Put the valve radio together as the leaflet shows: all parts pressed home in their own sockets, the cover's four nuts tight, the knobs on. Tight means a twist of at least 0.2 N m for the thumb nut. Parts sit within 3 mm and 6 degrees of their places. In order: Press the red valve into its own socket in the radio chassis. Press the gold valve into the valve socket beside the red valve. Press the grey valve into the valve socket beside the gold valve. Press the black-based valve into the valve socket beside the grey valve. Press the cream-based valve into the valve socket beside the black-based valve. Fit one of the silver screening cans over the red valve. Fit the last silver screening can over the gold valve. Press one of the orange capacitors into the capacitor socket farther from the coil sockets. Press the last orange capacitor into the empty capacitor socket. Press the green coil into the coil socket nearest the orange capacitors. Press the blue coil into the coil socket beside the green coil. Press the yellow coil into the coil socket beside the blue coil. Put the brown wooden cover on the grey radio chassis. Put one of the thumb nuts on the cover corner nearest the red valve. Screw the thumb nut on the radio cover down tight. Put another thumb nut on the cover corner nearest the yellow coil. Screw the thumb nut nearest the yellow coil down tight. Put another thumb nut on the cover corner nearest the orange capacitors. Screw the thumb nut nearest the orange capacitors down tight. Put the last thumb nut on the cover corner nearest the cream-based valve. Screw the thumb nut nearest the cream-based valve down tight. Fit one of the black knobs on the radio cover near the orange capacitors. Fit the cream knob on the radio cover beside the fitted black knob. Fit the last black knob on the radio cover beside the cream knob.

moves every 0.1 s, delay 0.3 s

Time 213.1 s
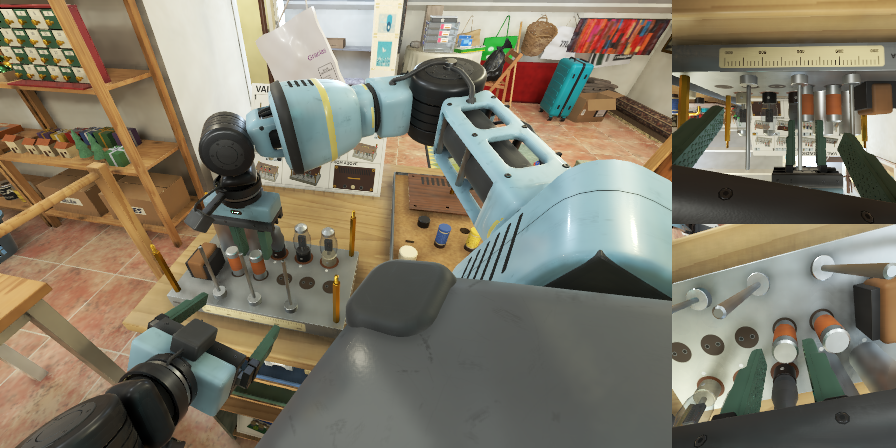C540 R462592341500600500402500521036e538529354 L463591308521545587408480533110e399557205 E445540

R523460512
R535476520
R542489526e541510502
R546497529
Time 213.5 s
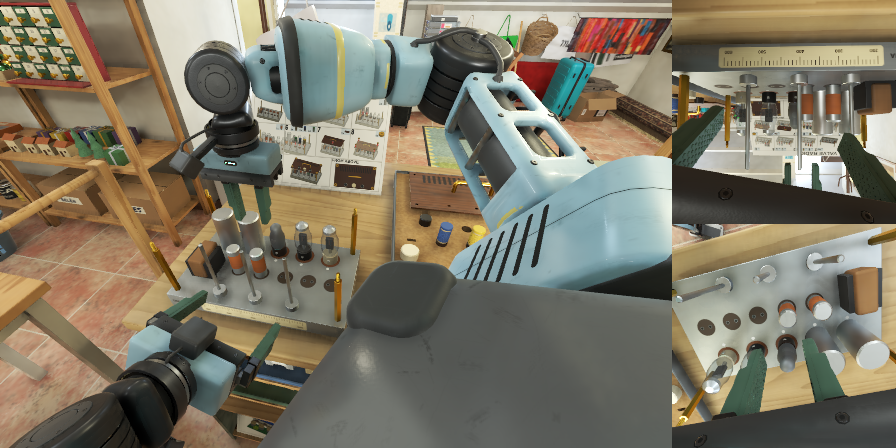C540 R470574344500600500402500522036e546524354 L468592309521545587408480533110e403559207 E445540

R547500529500499500510
R548501525
R549499521
R550501517
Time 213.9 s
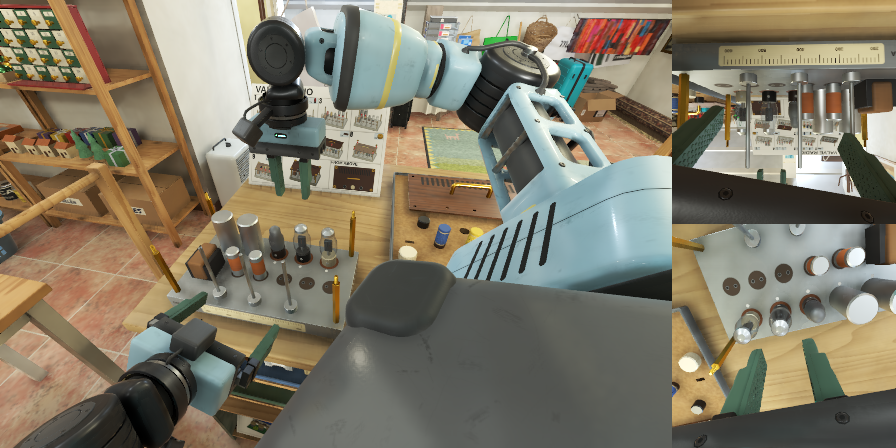C540 R483568354500600500402500521036e557525352 L463591308521545587408480533110e399557204 E445540

R551502514500500499500
R552502511
R554503508500499499500
R554503503
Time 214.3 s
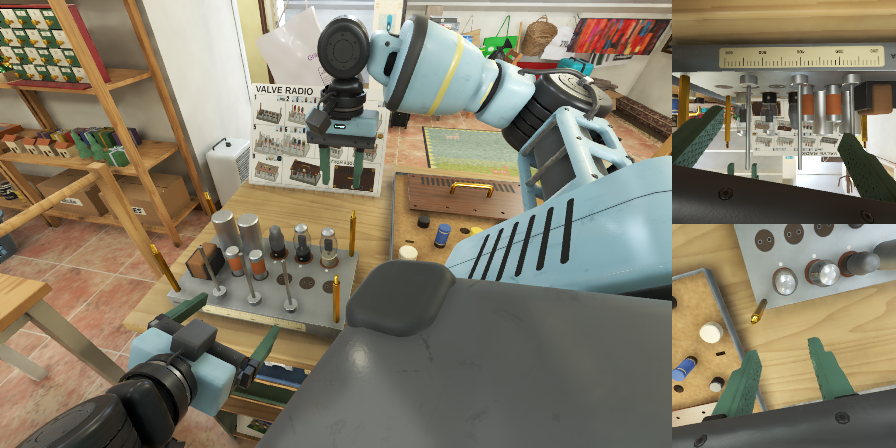C540 R505568362499600500402499520046e576533349 L463591308521545587408480533110e399557205 E445540

R551503499e532525478
R542503498e528514479
R534502498e525504480
R531502497e522501481
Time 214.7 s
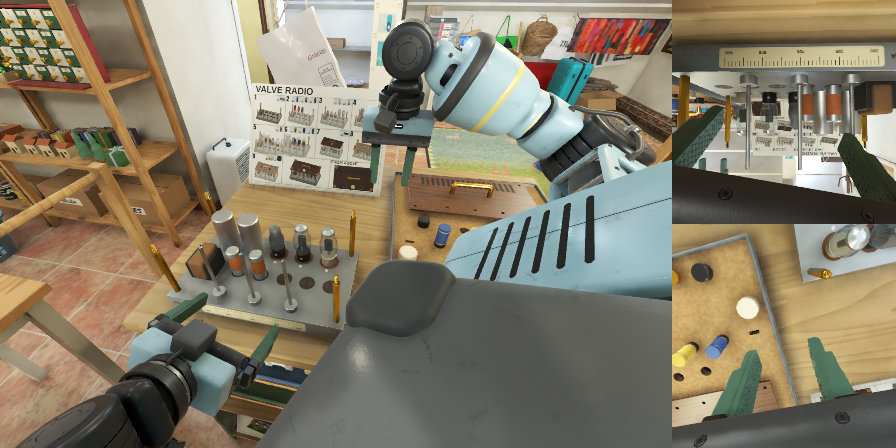C540 R528569365500600500402500519046e592545342 L463591308521545587408480533110e399557204 E445540

R537499497e525500476
R546500497500499500500e529500469 Le498503502
R552501496e530500464
R553500495e527502463
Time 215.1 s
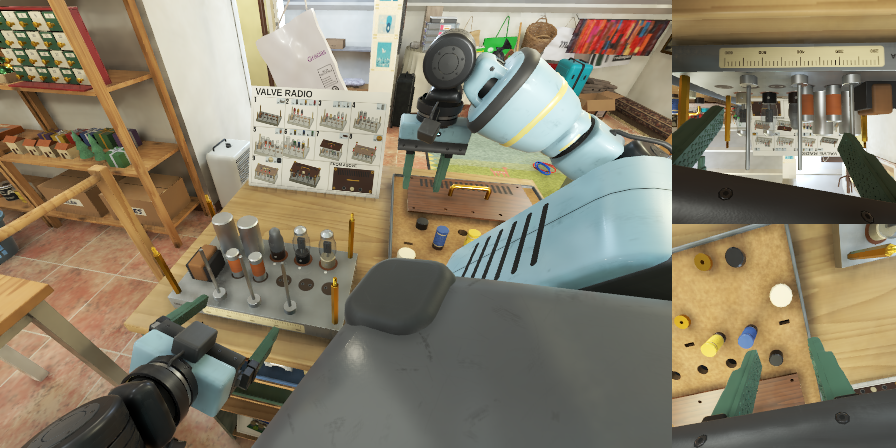C540 R542574365500600500402500518046e602553334 L463595308520545587408480532110e400561204 E445540

R552498495e524499462
R553503495
R554502496e517502465
R554501498
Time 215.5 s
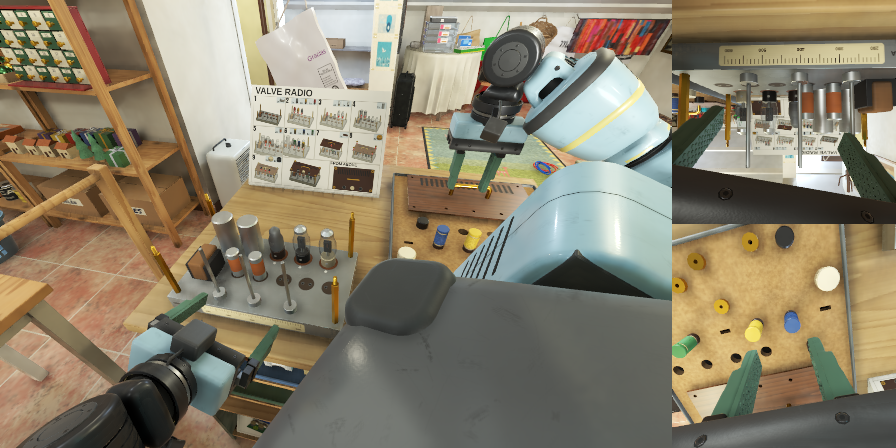C540 R564574363499600500402499518046e615553320 L463594308520545587408479532110e400560204 E445540

R554504498e512499470
R553503498500499499500
R547508497
R540517495
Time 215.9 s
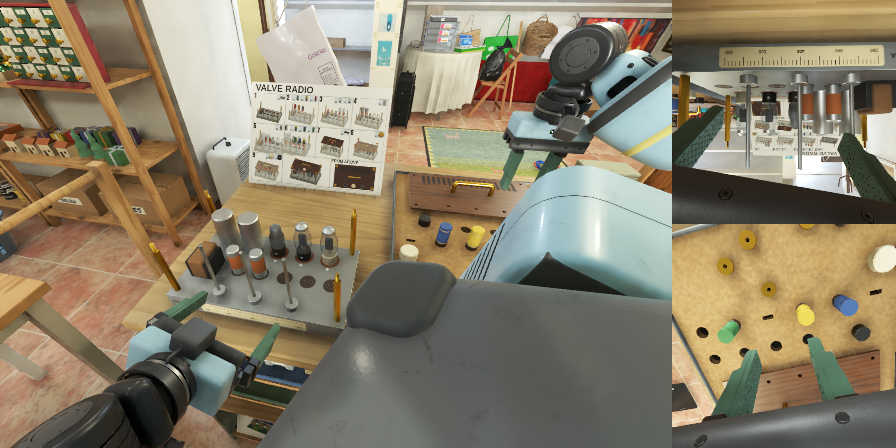C540 R589570360500600500402500518046e624548302 L464590307521545587408480533110e399556205 E445540

R529523496
R518526498
R508526498
R503524498
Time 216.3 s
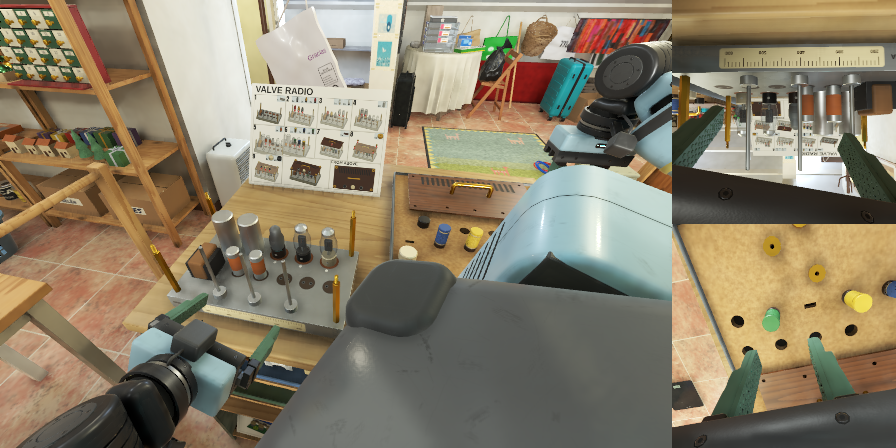C540 R608576359500600500402500518046e627551292 L463591308521545587408480533110e399557205 E445540

R500520499
R500515500
R500509500
R500504500
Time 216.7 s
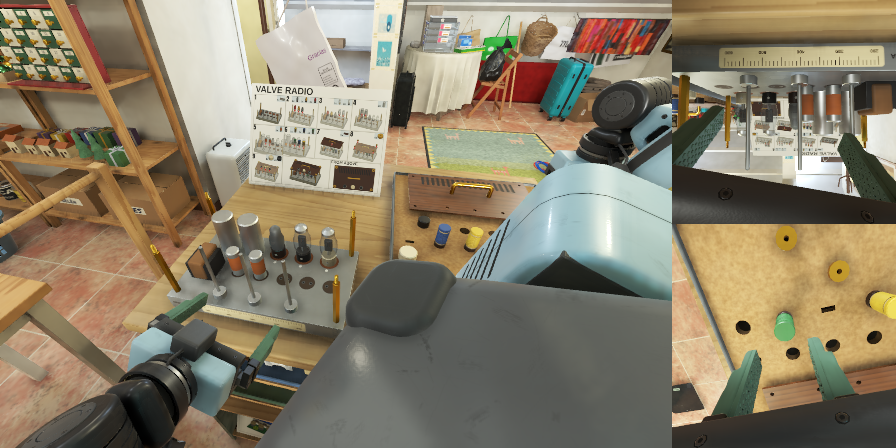C540 R611587358501600500402501517046e627555287 L463591308521545587408480533110e399557204 E445540

hold
hold
R500505501
R501512502
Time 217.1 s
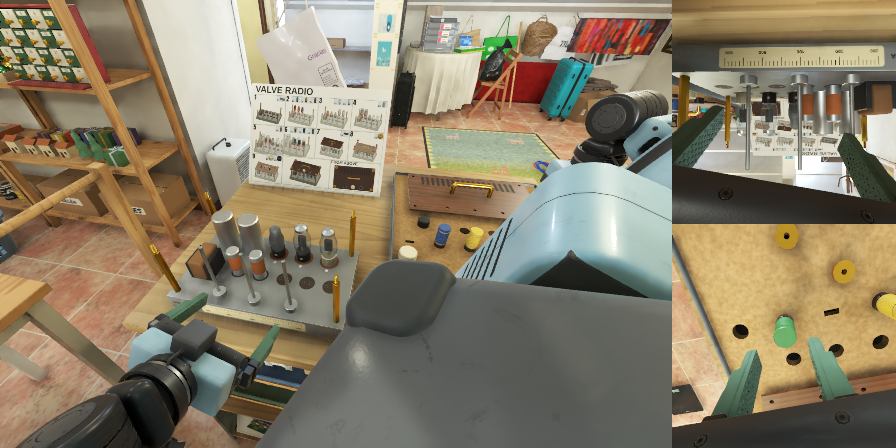C540 R611590358501600500402501518046e627557286 L463591308521545587408480533110e399557205 E445540

R501515502
R500515502500500501500
R499515501
R500516500
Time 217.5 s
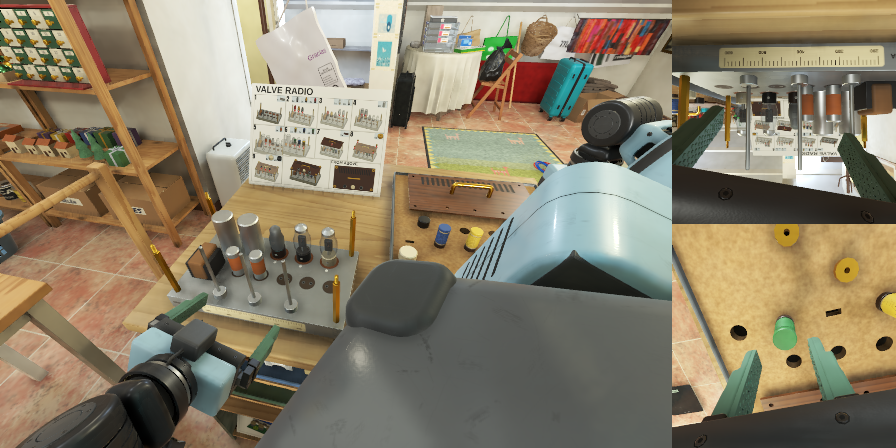C540 R611594359501600500402501518046e627558286 L463591308521545587408480533110e399557205 E445540

R500516499
R501515500
R500513500
R499510500
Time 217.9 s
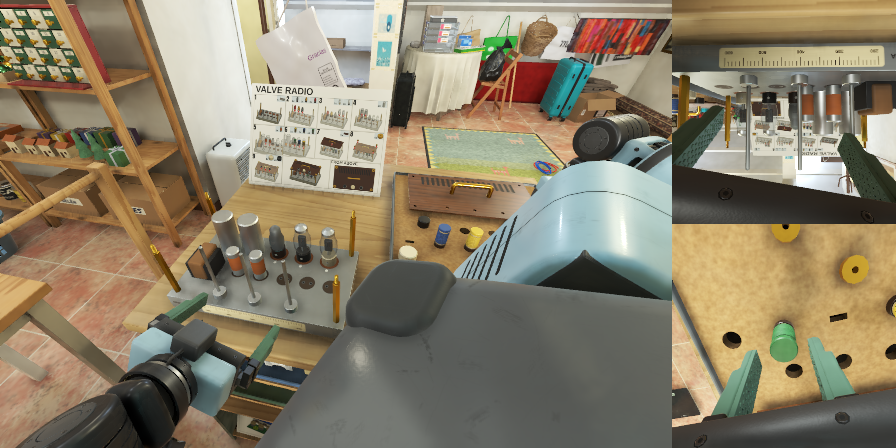C540 R611600359500600500402500518046e627560285 L463591308521545587408480533110e399557205 E445540

R499506500
hold
hold
R500499500500500500493
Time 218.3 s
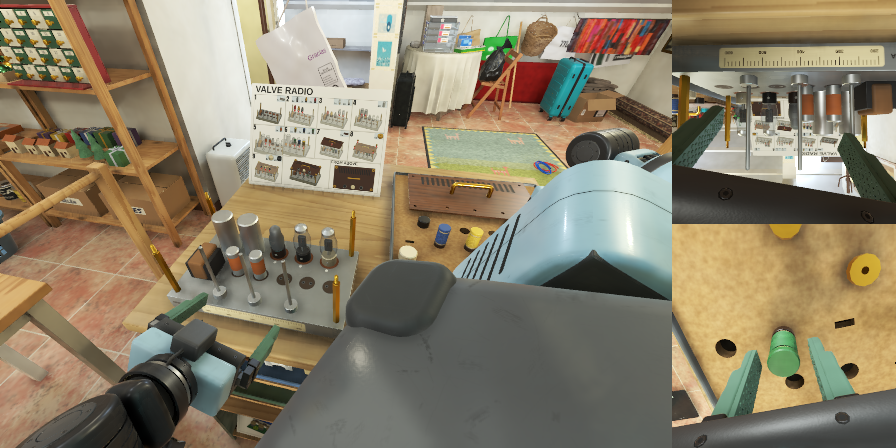C540 R611605359500600500402500518046e626562284 L463591308521545587408480533110e399557205 E445540

hold
R500500500500500500493
hold
R500500500500500500493
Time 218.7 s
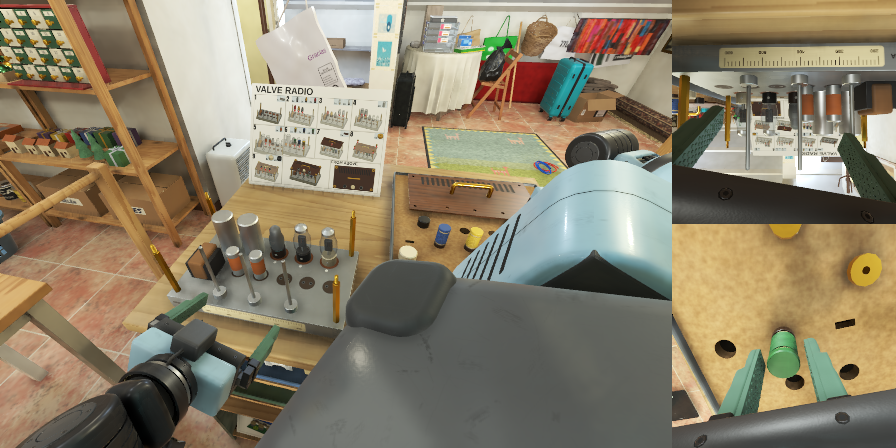C540 R611605359500600500402500518039e626562284 L463591308521545587408480533110e399557205 E445540

hold
R500500500500500500493
hold
hold
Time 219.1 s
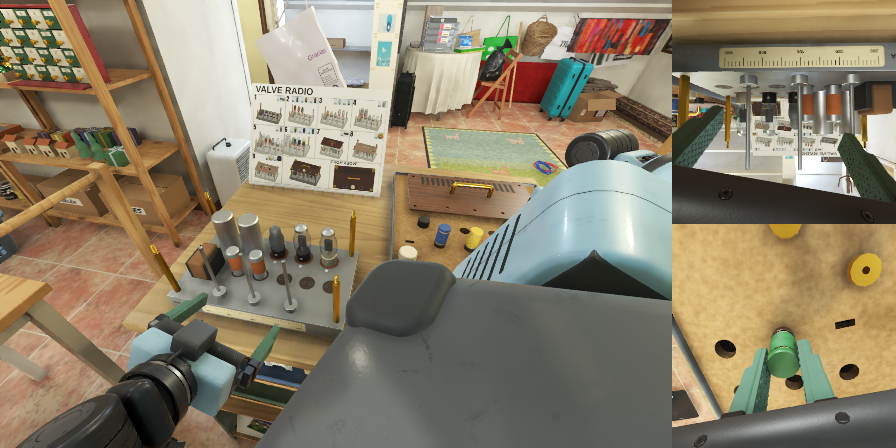C540 R611605359500600500402500518026e626562284 L463591308521545587408480533110e399557205 E445540

hold
R500495500
R500490500
R501485500
R501481501
R502476501
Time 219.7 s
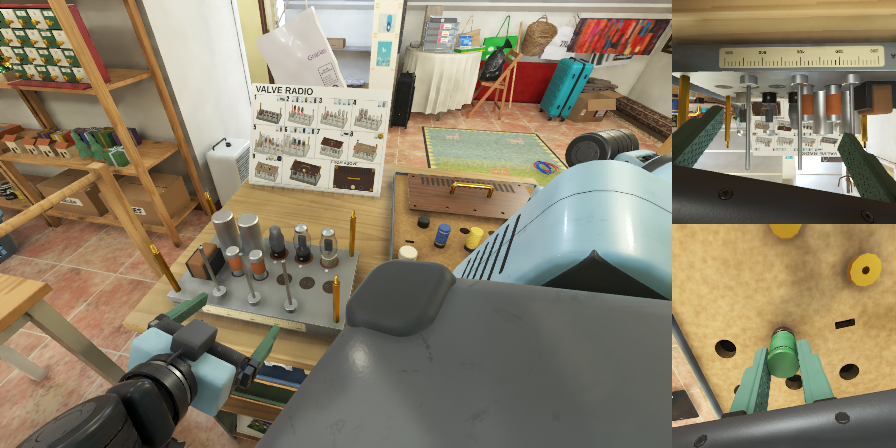C540 R611605359500600500402500518026e626562284 L463591308521545587408480533110e399557205 E445540

R501472501
R499468500
R495465500
R488463500e500484511
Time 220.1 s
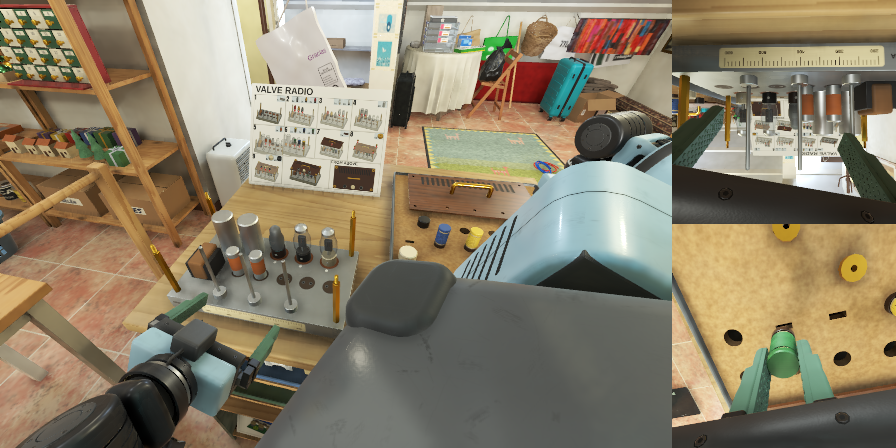C540 R611597359500600500402500518026e627559286 L463591308521545587408480533110e399557205 E445540

R479464501
R468472503
R459482504
R452492505
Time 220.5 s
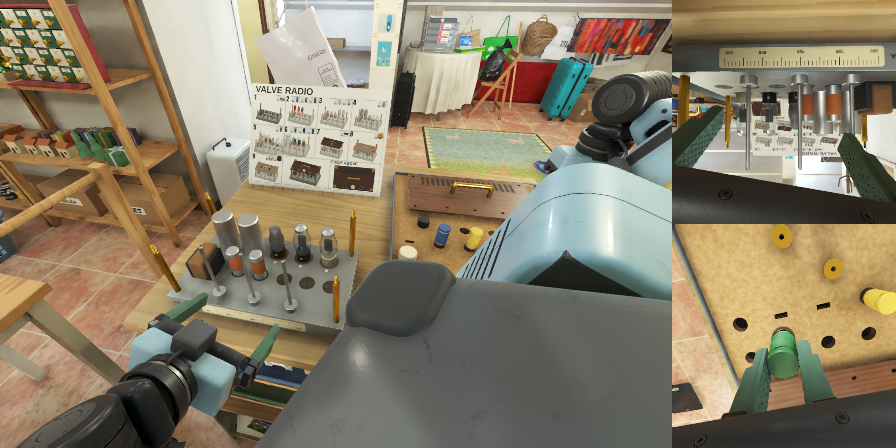C540 R609582359500600500402500518026e627554289 L463591308521545587408480533110e399557205 E445540

R449498505
R448500505500501500500
R448500505
R447499505
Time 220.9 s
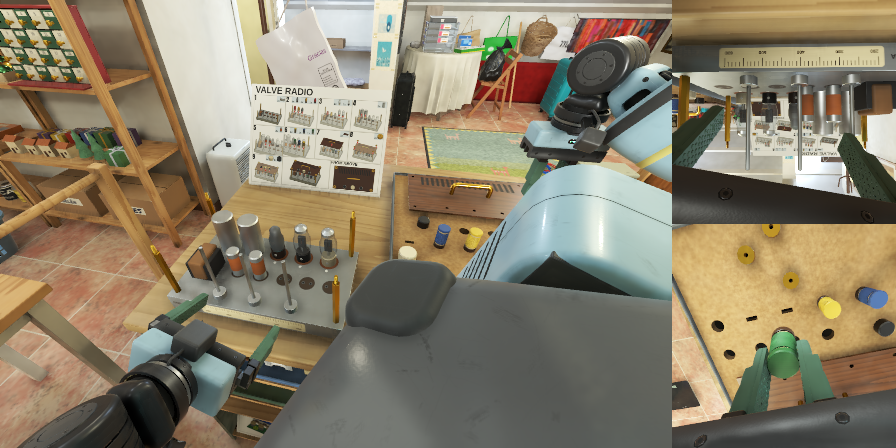C540 R592574361500600500402500518026e625551299 L463592308521545587408480533110e399558205 E445540

R447498505e482490533
R448497506
R448497506
R449495505500501501500
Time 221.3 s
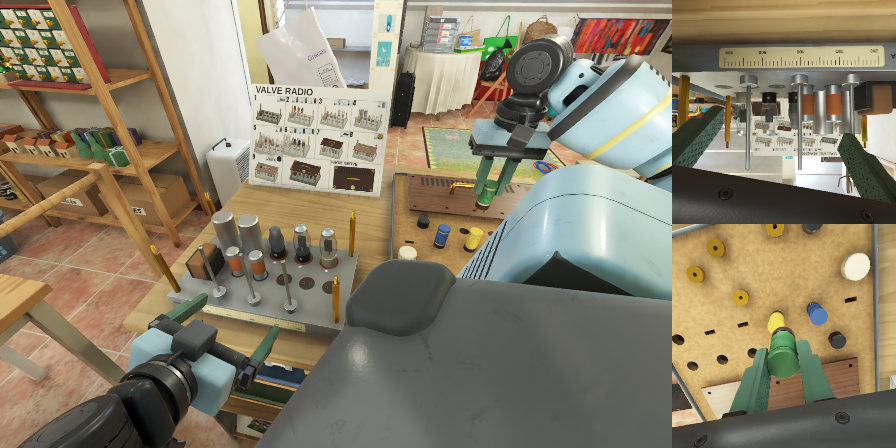C540 R570573363501600500402501519026e619549312 L463591308521545587408480533110e399558205 E445540

R450495504
R450492504
R449490504
R449489501
